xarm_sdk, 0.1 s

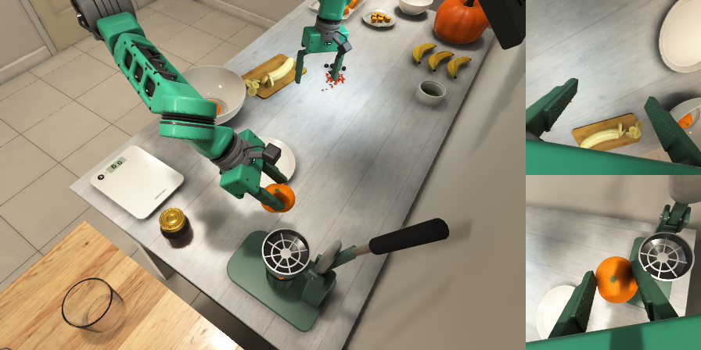R 538 -440 1025, 61 18 -77, 28 -96 0, 52. L 477 9 973, -1 -10 -100, -79 -61 7, 104. Base. Camera 627 -767 1564, -21 54 -82, 92 39 2
right.set_servo_cartesian([538.3, -440.3, 1025.5, -179.7, -39.9, 16.2])
right.set_gripper_position(422)
left.set_servo_cartesian([477.3, 9.2, 973.3, 176.1, -4.0, -52.0])
left.set_gripper_position(850)
base.move(0.0, 0.0, 0.0)

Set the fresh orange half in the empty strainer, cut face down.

right.set_servo_cartesian([567.6, -487.4, 1027.5, -180.4, -39.9, 11.2])
right.set_gripper_position(322)
left.set_servo_cartesian([477.4, 9.0, 973.3, 176.1, -4.0, -52.0])
base.move(-0.1, -0.1, 0.0)
